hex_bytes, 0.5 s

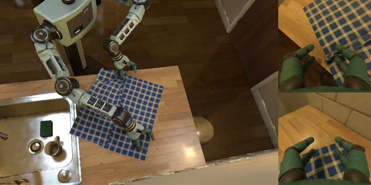R 164 1084 177, 65 61 -45, -57 -1 -82, 51, tips 19 -34 131, 19 34 131, -19 34 131, -19 -34 131. L 67 1104 588, 50 82 -28, -67 17 -72, 52, tips 19 34 131, 19 -34 131, -19 -34 131, -19 34 131. Camera 2048, 10 92 39, 99 -11 0

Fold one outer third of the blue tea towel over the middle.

8017F97FF80080080089C800800800800800800800800800800800800B1761C8E783F887741889800800800800800800800800800800800800
